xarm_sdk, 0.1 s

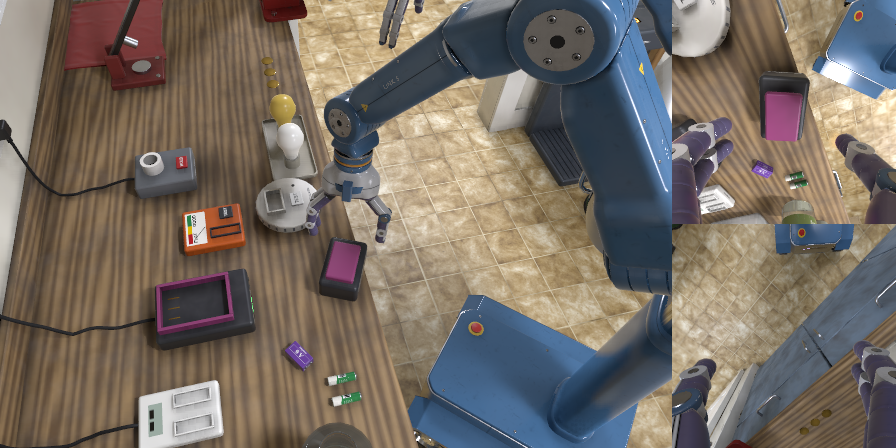R 659 -225 1114, 0 0 -100, 0 100 0, 126, tips 0 -75 146, 12 74 147, -12 74 147. L 503 271 1037, -6 16 -99, -94 -34 0, 99, tips 0 59 146, 12 -57 147, -12 -57 147. Camera 252 718 1760, 31 -50 -81, -85 -53 1
right.set_servo_cartesian([659.3, -224.8, 1114.3, 180.0, -0.1, -180.0])
right.set_gripper_position(850)
right.move_thumb(0.0, -74.9, 145.6)
right.move_index(11.5, 73.6, 146.7)
right.move_middle(-11.5, 73.6, 146.7)
left.set_servo_cartesian([502.5, 271.4, 1036.7, 179.9, 9.9, -70.1])
left.set_gripper_position(667)
left.move_thumb(0.0, 58.8, 145.6)
left.move_index(11.5, -57.3, 147.0)
left.move_middle(-11.5, -57.3, 147.0)

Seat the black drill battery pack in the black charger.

right.set_servo_cartesian([659.6, -224.9, 1114.2, 180.0, 0.0, -180.0])
left.set_servo_cartesian([501.5, 273.8, 1021.6, 179.9, 9.9, -70.1])
left.set_gripper_position(671)
left.move_thumb(0.0, 59.3, 146.1)
left.move_index(11.5, -57.7, 147.0)
left.move_middle(-11.5, -57.7, 147.0)
